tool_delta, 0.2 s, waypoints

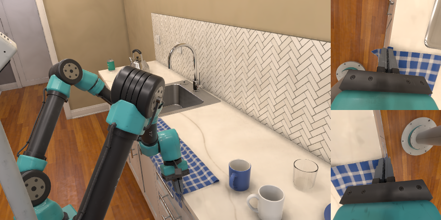R -11 709 824, 13 94 -33, -93 0 -37, 3. L -240 706 1396, -18 86 48, 93 -1 36, 2. Camera 1639, -4 42 91, 100 9 0

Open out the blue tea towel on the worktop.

R500500501500500500503 L499500503501500500498
